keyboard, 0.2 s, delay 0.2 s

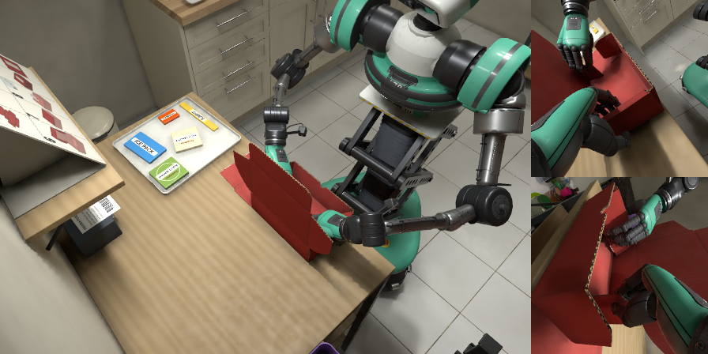R -9 913 625, -41 83 -39, 47 -17 -87, 0, tips 15 39 123, 20 52 125, 4 51 125, -12 52 120, -28 49 109. L 151 927 492, 0 100 -1, 66 -1 -75, 48, tips 16 -28 123, 21 -91 125, 4 -91 125, -12 -89 121, -27 -88 109. Base. Camera 1785, -2 80 60, 100 3 0

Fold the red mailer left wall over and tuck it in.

L> x5 thumb 0 -2 0 ring 0 1 0
